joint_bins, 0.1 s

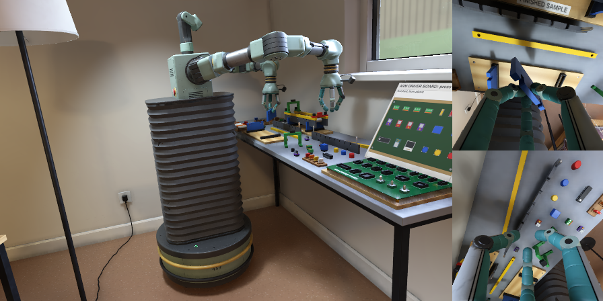R joints 107 53 -116 74 -107 98 -12, 553 -441 900, 0 0 -100, -100 0 0, 30, tips 0 -23 146, 20 11 146, -20 11 146. L joints 93 12 -96 96 -113 99 3, 446 -26 866, -9 -5 -99, 64 -77 -2, 4, tips 0 14 145, 6 -6 142, -5 -6 142. Torso joints 288. Base. Camera -242 -1632 1093, 24 94 -24, 96 -27 -10

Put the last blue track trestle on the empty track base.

128 128 128 128 128 128 128 53 128 128 128 128 128 128 128 128 128 126 118 127 122 131 125 110 0 128 128 128 128 128 128 128 128 128 128 128 128 128
